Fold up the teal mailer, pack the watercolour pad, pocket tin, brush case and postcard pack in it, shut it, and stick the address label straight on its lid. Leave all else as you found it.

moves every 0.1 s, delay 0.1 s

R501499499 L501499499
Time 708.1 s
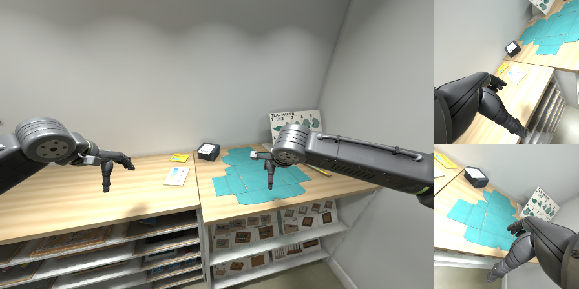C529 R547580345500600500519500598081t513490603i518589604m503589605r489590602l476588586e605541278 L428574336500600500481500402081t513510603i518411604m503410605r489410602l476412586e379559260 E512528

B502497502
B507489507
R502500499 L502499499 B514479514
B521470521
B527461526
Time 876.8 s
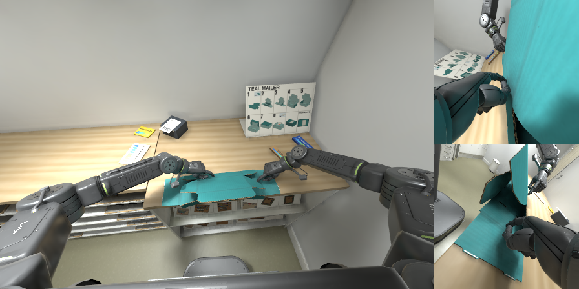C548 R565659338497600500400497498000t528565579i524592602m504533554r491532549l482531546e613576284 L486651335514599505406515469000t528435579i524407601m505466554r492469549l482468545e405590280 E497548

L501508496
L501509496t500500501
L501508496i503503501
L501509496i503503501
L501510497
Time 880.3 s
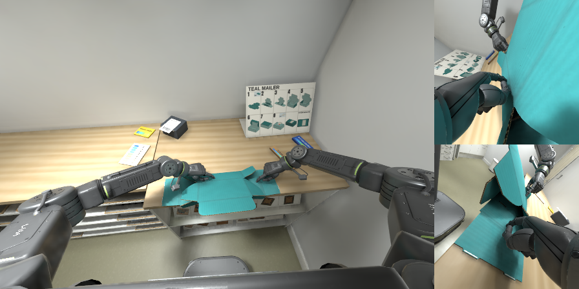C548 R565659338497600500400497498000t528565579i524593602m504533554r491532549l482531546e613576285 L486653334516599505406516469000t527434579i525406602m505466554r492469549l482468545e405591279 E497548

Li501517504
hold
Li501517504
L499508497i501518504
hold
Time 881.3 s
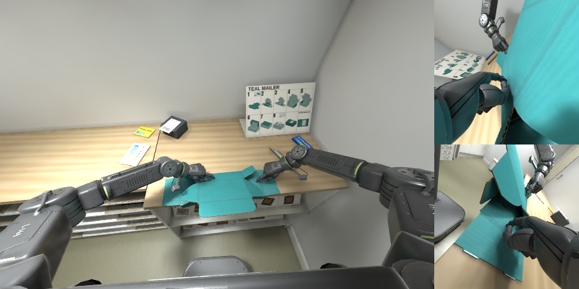C548 R565659338497600500400497498000t528565579i524592602m504533554r491532549l482531546e613576285 L486654334516598506407517469000t527434579i524406601m505466554r492469549l482468545e405592279 E497548

hold
hold
hold
Li502521505
hold
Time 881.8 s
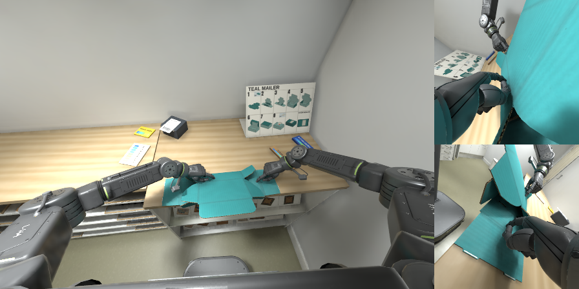C548 R565659338497600500400497498000t528565579i524592602m504533554r491532549l482531546e613576285 L486654333517598506407518469000t527434579i524406601m505466554r492469549l482468545e405592278 E497548

hold
Li502522505
hold
hold
hold
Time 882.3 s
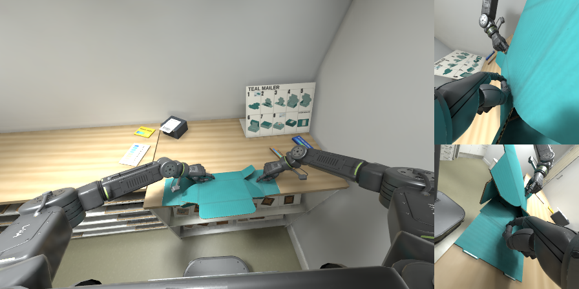C548 R565659338497600500400497498000t528565579i524592602m504533554r491532549l482531546e613576285 L486654333517598505407518469000t527434579i524406601m505466554r492469549l482468545e405592278 E497548

Li501523506
hold
Li501524506
hold
Li501523505
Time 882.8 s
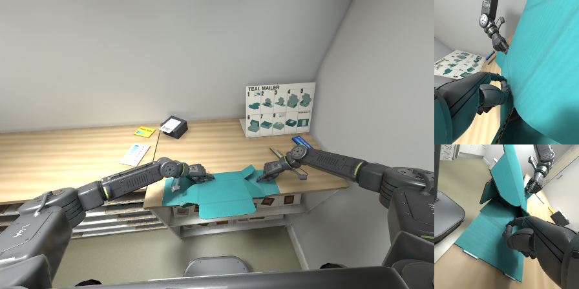C548 R565659338497600500400497498000t528565579i524592602m504533554r491532549l482531546e613576285 L486654333517598505407518469000t527434579i524406602m505466554r492469549l482468545e405592278 E497548

hold
hold
hold
hold
hold
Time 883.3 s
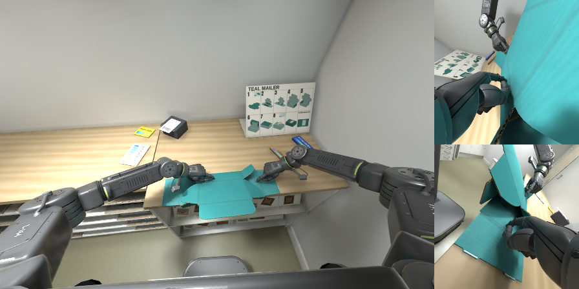C548 R565659338497600500400497498000t528565579i524592602m504533554r491532549l482531546e613576285 L486654333517598505407517469000t527434579i524407602m505466554r492469549l482468545e405592278 E497548

hold
Li501523504
hold
hold
Li501524504
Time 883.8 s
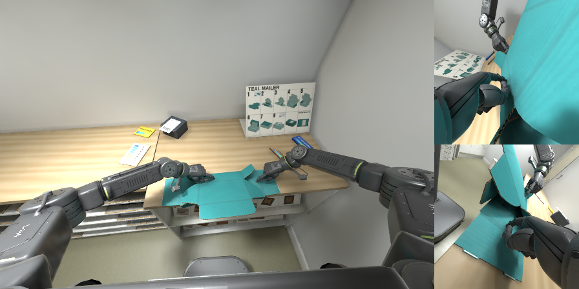C548 R565659338497600500400497498000t528565579i524592602m504533554r491532549l482531546e612576285 L486654333517598505407517469000t527434579i524407602m505466554r492469549l482468545e405592278 E497548

hold
Ri499486503
hold
Li500524504
hold
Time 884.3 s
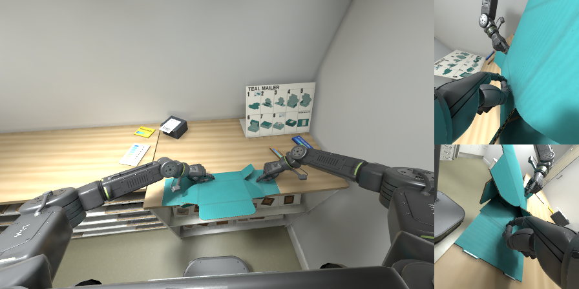C548 R565659338497600500400497498000t528565579i524592602m504533554r491532549l482531546e612576285 L486654333516598505407517469000t527434579i525407602m505466554r492469549l482468545e405592278 E497548

hold
Ri498486504
hold
Ri498485504 Li500524504
Ri498486504
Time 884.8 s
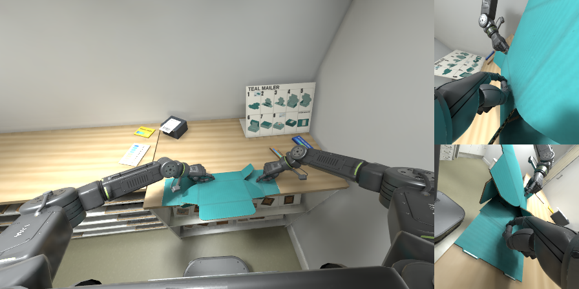C548 R565659338497600500400497498000t528565579i524593602m504533554r491532549l482531546e612576285 L486655333516599505407517469000t527434579i525408602m505466554r492469549l482468545e405592278 E497548

hold
Ri498485504
hold
Li500524504
hold
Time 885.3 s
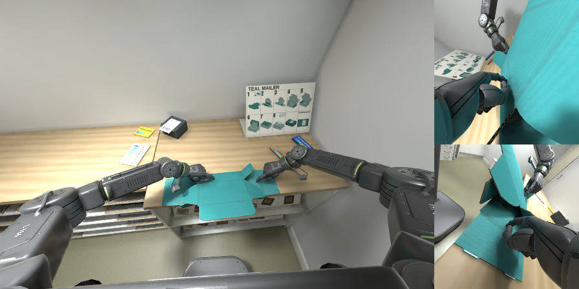C548 R565659338497600500400497498000t528565579i524593602m504533554r491532549l482531546e612576285 L486655333516599505406517469000t527434579i525408602m505466554r492469549l482468545e405592278 E497548

hold
Li499524504
hold
hold
hold
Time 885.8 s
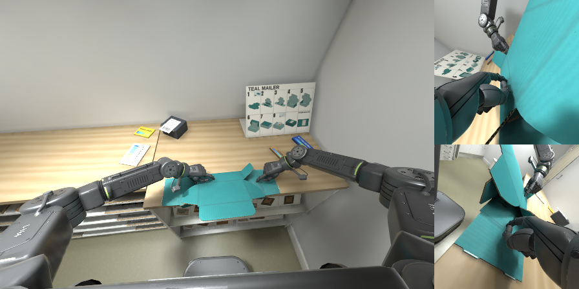C548 R565659338497600500400497498000t528565579i524593602m504533554r491532549l482531546e612576285 L486655333516599505406517469000t527434579i525408602m505466554r492469549l482468545e405592278 E497548

hold
hold
hold
Ri498484505
Li499524504
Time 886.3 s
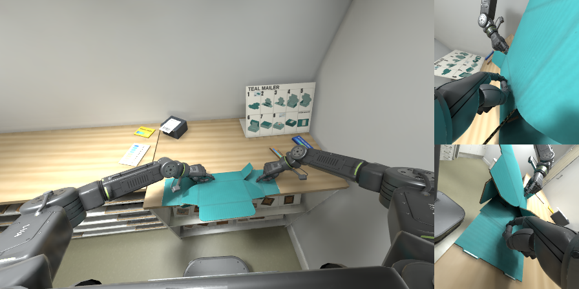C548 R565659338497600500400497498000t528565579i524593602m504533554r491532549l482531546e612576285 L486655333516599505406517469000t527434579i525408602m505466554r492469549l482468545e405592278 E497548

hold
Ri498485504
Ri498486504
hold
hold
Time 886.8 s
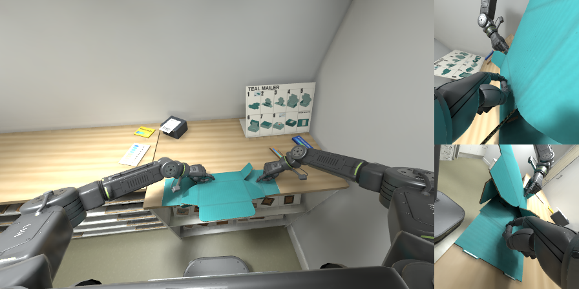C548 R565659338497600500400497498000t528565579i524592602m504533554r491532549l482531546e612576285 L486655333516599505406517469000t527434579i525408602m505466554r492469549l482468545e405592279 E497548

hold
hold
Ri498486503
hold
hold
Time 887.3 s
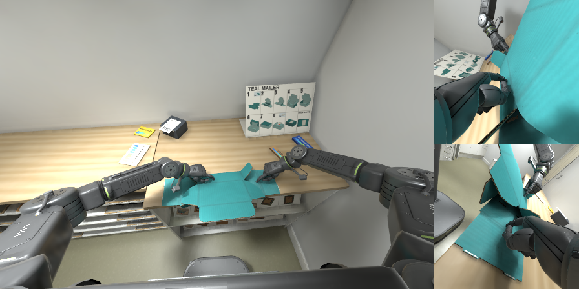C548 R565659338497600500400497498000t528565579i524593602m504533554r491532549l482531546e612576285 L486655333516599505406517469000t527434579i525408602m505466554r492469549l482468545e405592279 E497548

Ri498485503
Li498523504
hold
Ri498484504
hold
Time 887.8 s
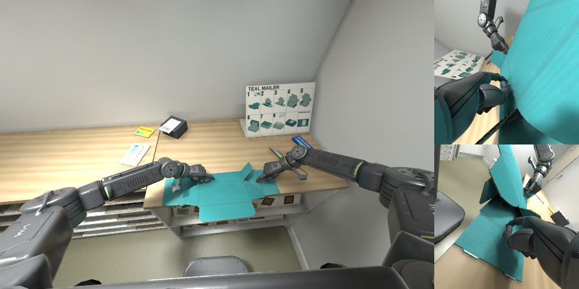C548 R565659338497600500400497498000t528565579i524592601m504533554r491532549l482531546e612576285 L486655333516599505406516469000t527434579i524408602m505466554r492469549l482468545e405592279 E497548

Ri498483504
hold
hold
hold
Li499522505
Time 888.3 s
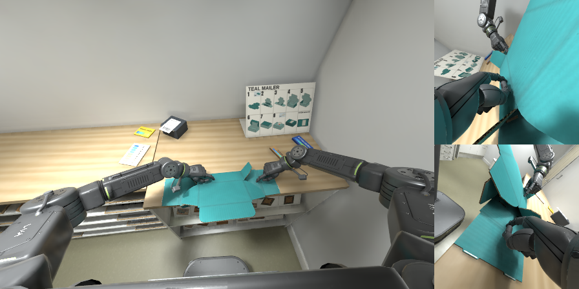C548 R565659338497600500400497498000t528565579i524592601m504533554r491532549l482531546e612576285 L486655333515599505406516469000t527434579i524408602m505466554r492469549l482468545e405592279 E497548

hold
hold
Ri498482505 Li499521504
hold
hold
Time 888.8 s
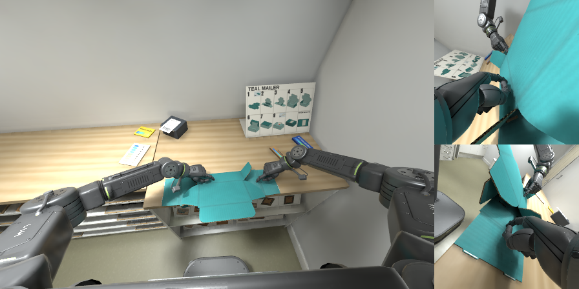C548 R565659338497600500400497498000t528565579i524592602m504533554r491532549l482531546e612576285 L486655333515599505406516469000t527434579i524409603m505466554r492469549l482468545e405592279 E497548

Ri498483504
hold
hold
Li499520503
hold
